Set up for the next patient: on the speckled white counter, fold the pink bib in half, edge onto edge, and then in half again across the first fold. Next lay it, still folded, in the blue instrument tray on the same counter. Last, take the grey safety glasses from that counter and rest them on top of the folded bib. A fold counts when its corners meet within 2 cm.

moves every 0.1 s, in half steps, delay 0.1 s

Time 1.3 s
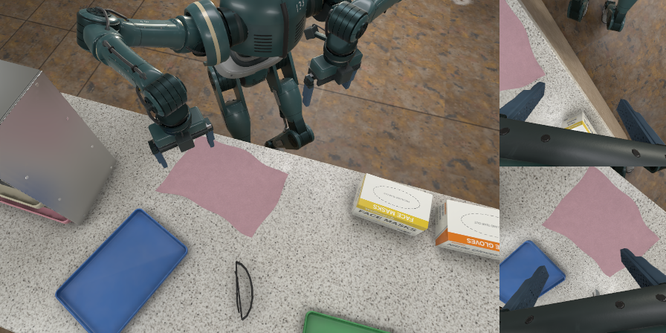C564 R460671343500600500589500545110e412629400 L547667383500600500589500547110e594624441

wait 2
R494500499
R485502497498502500500
R477506497498504500500
R466508496496506501500
R458510496496506501500e478516513
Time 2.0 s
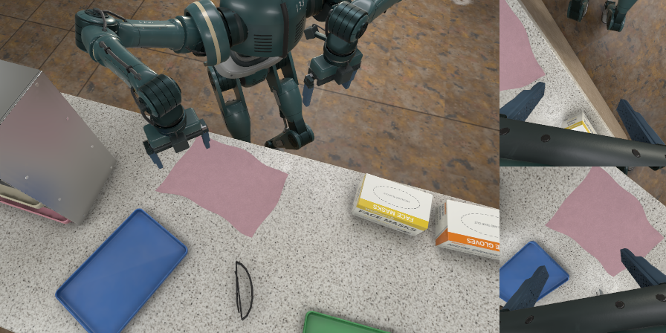C564 R457671343500600498590501544110e410630400 L547667383500600500589500547110e594624441

R452514495496508501500e475518516
R448518496497508503500e471526517
R444526497497508503500e469534516
R442532497496508501500e467542516
R444538497496508501500e469544516
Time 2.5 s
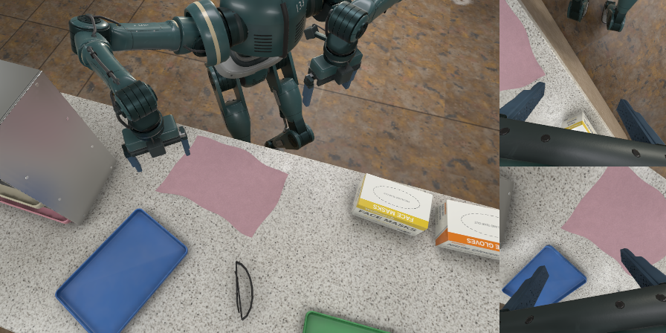C564 R443677342499600495593503537110e403637404 L547667383500600500589500547110e594624441

R448544496497506503500
R456550496497504503500
R466556494
R477562491498500500500
R491568486e491576488
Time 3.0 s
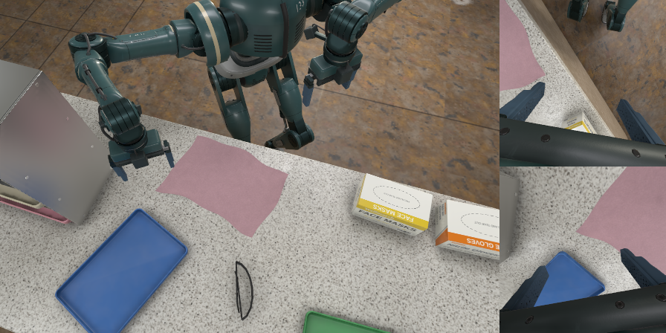C564 R432688340498600492594505533110e395652407 L547667384500600500589500547110e594624441

R505572478498498499500e497584478
R524578470497496497500e510586471
R544576461499496494500e523582458
R564574456499494494500e538578450
R585562449495488497500e552568441
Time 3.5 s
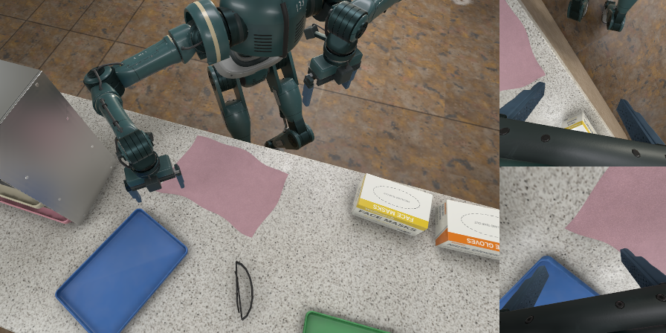C564 R437710332502600491593502536110e397674400 L547667384500600500589500547110e594624441

R603554449494484499500e563554436
R617534448489482505500e573540434
R630518449485478508500e586524428
R640504449482476510500e593510431
R642496450480478513500e600496435
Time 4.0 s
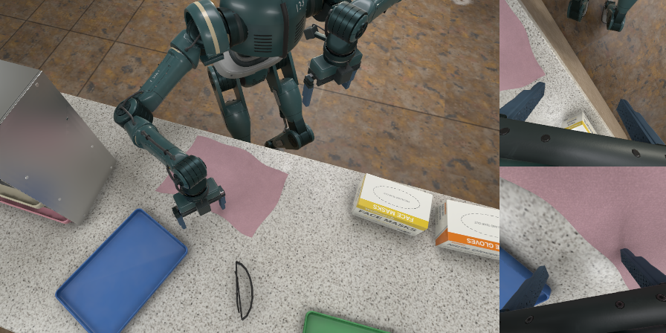C564 R467720319501598482586509550110e415687383 L547667383500600500589500547110e594624441

R635498456484484512500e603480441
R613506465492496510500e594470453
R581510477499510506500e578462465
R554506485504522501500e555456479
R529504493507532496500e540456485
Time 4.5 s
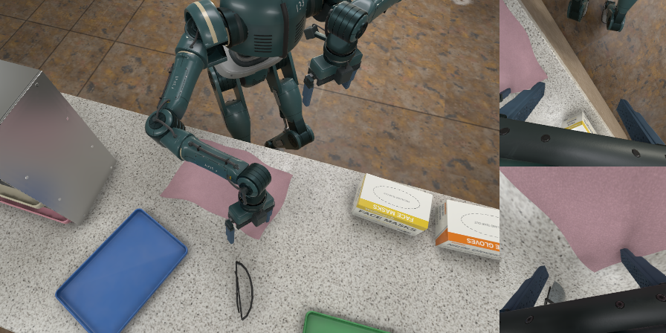C564 R497720310492596475582521553110e441681369 L547667384500600500589500547110e594624441

R508500498509542494500e522450491
R493492504510548491500e509450496 Le500500500
R484486504512552489500e500452500 Le500500500
R480484503512552489500e499454502
R480480501510552489500e499456502
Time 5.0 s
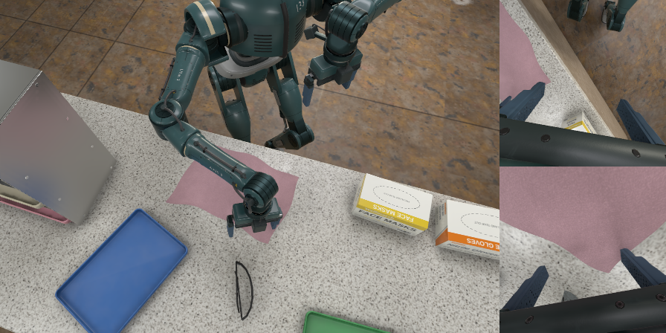C564 R498718310491599488598511516110e447668366 L547667384500600500589500547110e594624441

R480478501508550490500e497462503
R481478498506546492500e497466505
R483478496506540492500e497474505
R485480495504534493500e497476505
R485482497503532495500e495478505
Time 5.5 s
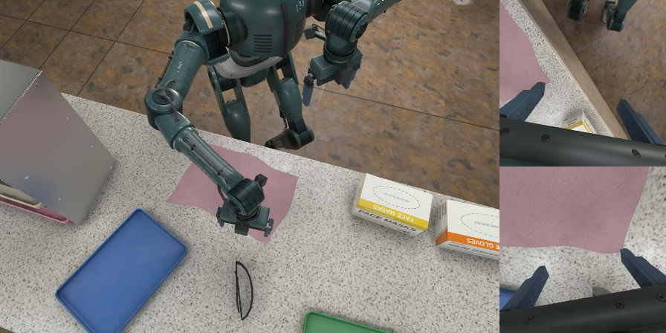C564 R493713309497600498597503474110e446659367 L547667383500600500589500546110e594624441

R487484497503526495500e495482505
R491486498503518495500e495486505
R495490497501512498500e500492502
R498496499500508500500e499496502
Re500498500
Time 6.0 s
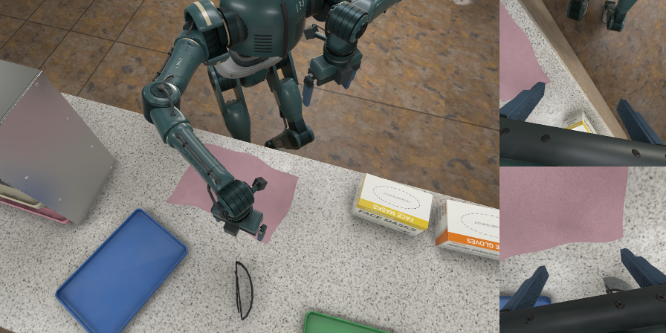C564 R490709308500600500590500457110e445654368 L547667383500600500589500547110e594624441

hold
hold
R500502500500500500496 L492512492498508500496
R500502500500500500488 L484528483494516499488
R500504498 L471544474492524500500
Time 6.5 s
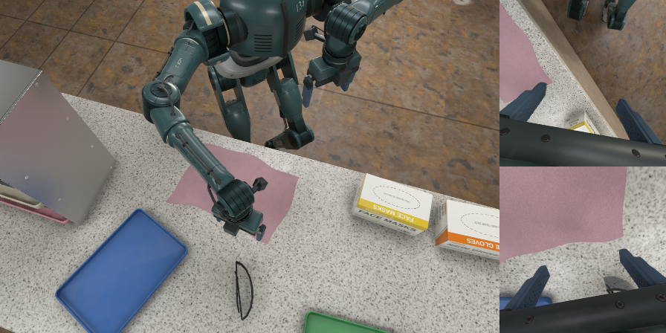C564 R490709309500600500589500455102e445654369 L546668382500600499590501543101e593624441

R500506500500498500491 L466556467490532500491
R500508500 L460562462488536501500
R500508500500500500492 L460562462488536501492
R500508500 L461560464487536499500
R500506500500500500491 L461560464487536499491
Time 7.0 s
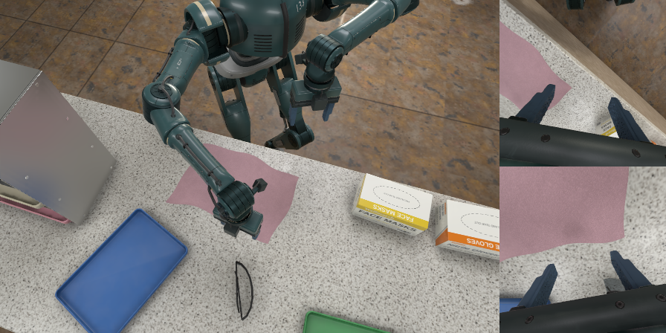C564 R490711308500600500590500456082e445655368 L536684373498599489599504514081e590632433

R498506500 L458560463488534501500
R500506500500500500492 L458560463488534501492e476532477
R500508500 L460560462488536501500
R500508500500500500492 L460560462488536501492
R500506500 L459560464488536501500
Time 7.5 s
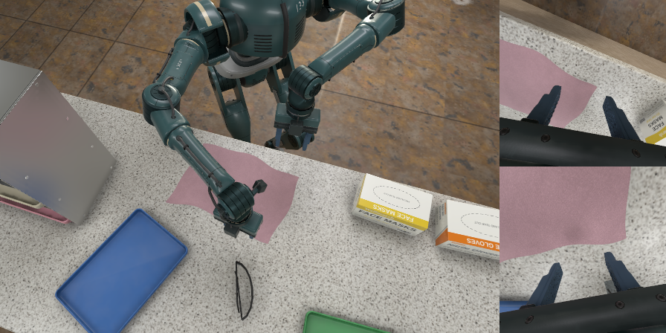C564 R490712308500600500590500456065e445656368 L527698364494598481599503484064e584642426

R500506500500500500496 L461558466488534501496
R500504500 L468548470490528500500
R500504500 L477534479492520500500
L487518489
L497504497498502500500
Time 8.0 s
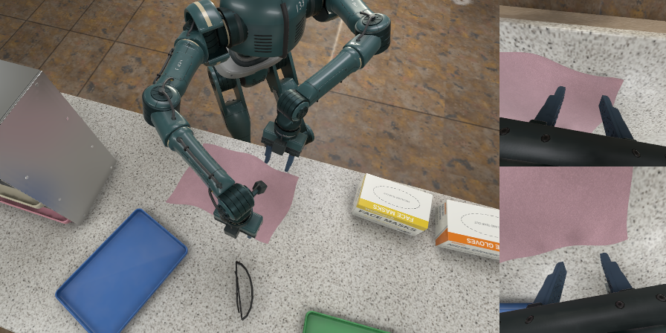C564 R490714308500600500590500456053e445656368 L517713355487596474590500456052e578652422

hold
hold
R510506500500498500500 L505506497
R522516499 L513516493500498500500
R534526498500496500500 L522526489500496500500
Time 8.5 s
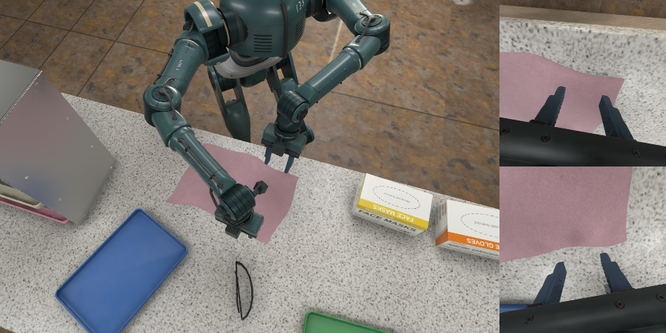C564 R491714308500600500590500456053e445657368 L517713355487596474590500456052e578653421

R542530496500494500500 L527530485500494500500
R542532496500494500500 L527530485500494500500
R536532498500494498500 L524530488500494500500
R522528499 L515526492
R510524500500500500500 L505522497
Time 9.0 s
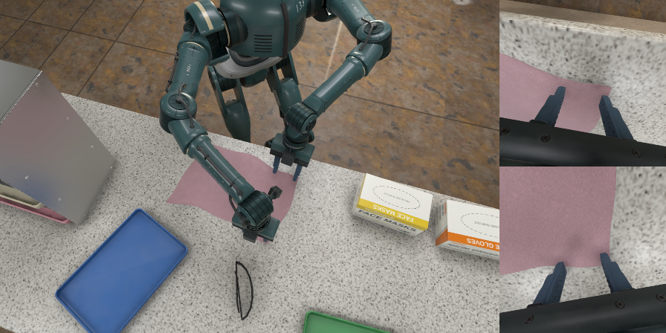C564 R501722308500600500592500461053e454661366 L524721352488596473592500460052e581657421

R504522499e508502500 L501518498
R502528500 L501516498
R500530500502500500497 L501512498
R500530500502500500509
hold
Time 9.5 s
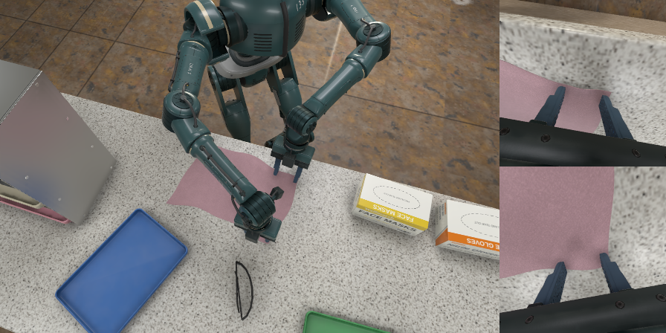C564 R502724308501600499592499460051e456661366 L524724352488595472592500461052e581659421

hold
hold
hold
R498520500502500500490 L500512498502500500490
R496512501502500500490 L498510499502500500490
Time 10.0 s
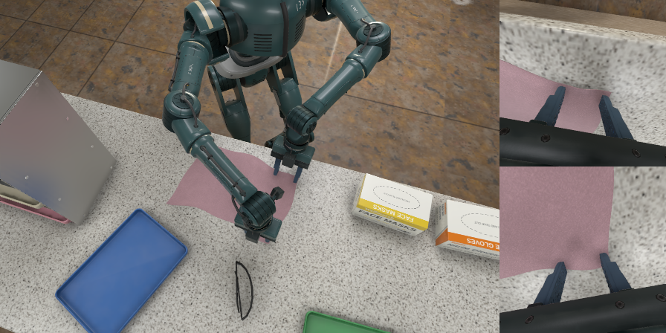C564 R502724308500600499592499460052e456661366 L524724352488595472592500461052e581659421

R496510501502500500490 L498510499502500500490
R494508501 L496510501500500500490
L496510501500500500490
R494508501500500502490 L496510501502500500490
R494510501500500502490 L498510500502500500490
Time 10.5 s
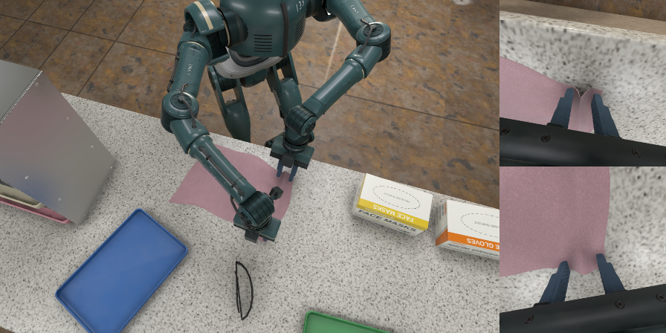C564 R502724308501600500592499461038e455661366 L524724351488595472592500461024e581659421

R496510501500500500490 L497510503502502500490
R494508501500500500490 L497510503502502500491
R496508501502500501490 L496510501502500500493
R496508501502500501490 L498508500
R498506500500500500493 L500508500500500500495
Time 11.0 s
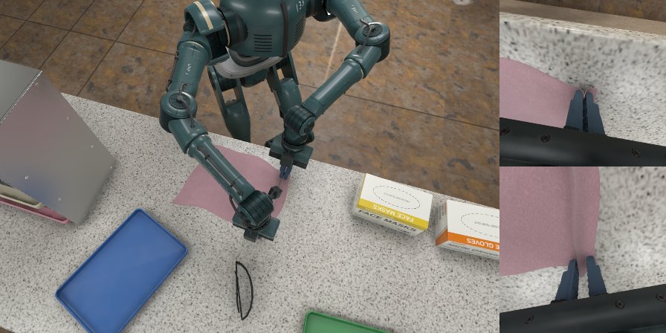C564 R501724308500600500592500461014e454661366 L523724352488595473592500460003e580659421

R498506500500500500494 L500506500
R498504499
R498504499502500501495
hold
R498504500500500500500
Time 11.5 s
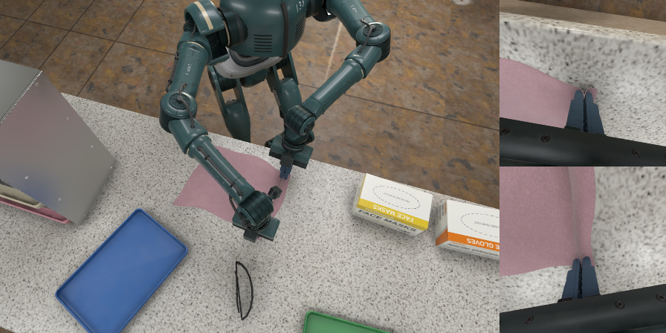C564 R501724308500600500592500461002e454661366 L523724352488595472592500461002e580659421

hold
hold
R502490501 L502492501
R507472503 L505474503
R514444505498500499500 L506448509
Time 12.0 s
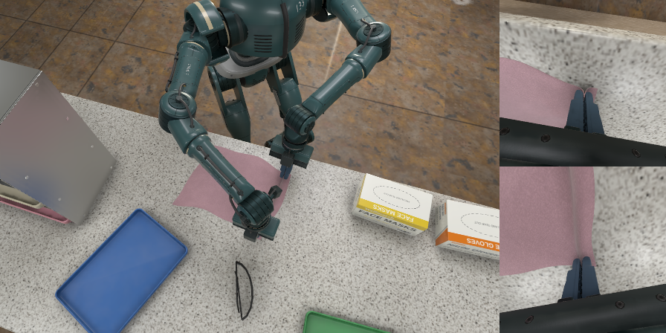C564 R501722308500600500592500461002e454660366 L523723352488595473592500460002e581658421

R518422508495498497500 L509426512498498500500
R525408509490496492500e488454511 L513410513496496501500e521444520
R529402510485494487500 L516404515495496503500e527440527
R531398509482494484500 L518398516493494504500
R531398509482494484500 L518398516493494504500
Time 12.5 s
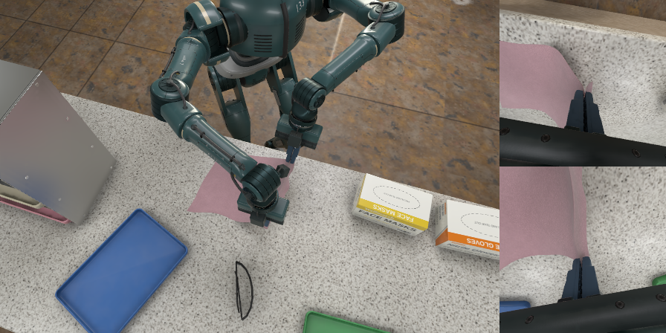C564 R507702310506600493593492464002e451651368 L526703355488594469593500462002e585646425

R531398509482494484500 L518398516493494504500
R531398509482494484500e488460517 L518400516491494504500
R531396511482494484500 L518398516491494504500
R533398511480494486500 L518398516493494504500
R531402509480494486500 L518400514493494504500
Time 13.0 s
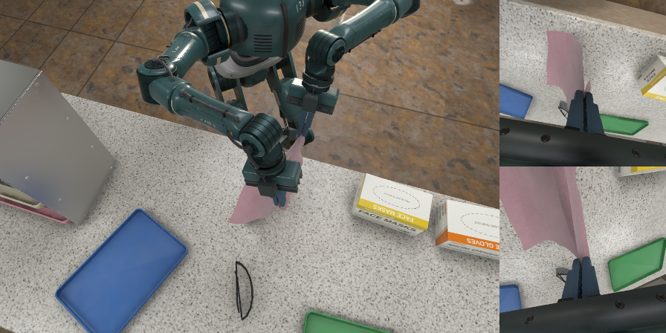C564 R516671314523594476592470473002e447640373 L532673360486591460595501468002e592634433

R527408508482494486500 L513408513493494504500
R509436510489496490500 L500438516495494503500
R489478513495498497500 L481478517497496505500
R468522512503498505500e467502508 L462522515499500506500e499496502
R451552511509500510500 L448552516501502506500
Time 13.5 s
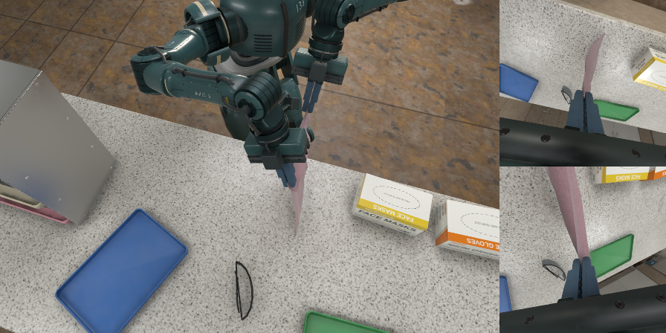C564 R518656317531589467590461480002e445635375 L531657364484588455596503472002e592626439

R444566513511500512500 L444566517501502506500
R442570514511500514500 L444568517501502506500
R442570516512500516500 L444566517502502508500
R442568516512502516500 L443566520504502507500
R442566516511502514500 L443568518503500505500
